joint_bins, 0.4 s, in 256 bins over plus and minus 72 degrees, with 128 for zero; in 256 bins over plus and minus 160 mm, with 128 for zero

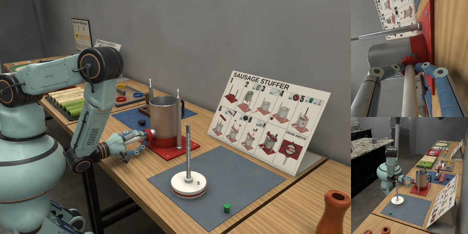R joints 63 64 138 114 108 20, 315 -234 65, 100 -2 0, 2 64 -77, 29, tips 0 -22 147, 18 12 147, -20 11 147. Torso joints 277. Base. Camera -178 -1087 566, 56 72 -40, 78 -62 -3

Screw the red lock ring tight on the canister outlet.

129 127 128 127 127 66 50 128 128 128 128 127 127 130 128 127 128 128 128 128
